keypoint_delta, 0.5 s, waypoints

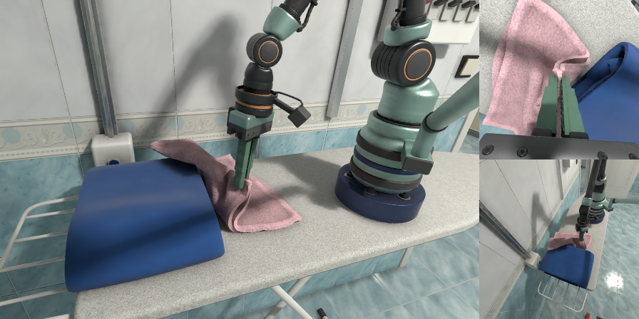R 18 285 450, -9 100 -2, -60 -7 -80, 4. Camera 1244, 2 47 88, 100 -5 0

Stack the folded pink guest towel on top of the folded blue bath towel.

R454459453522500498521504511
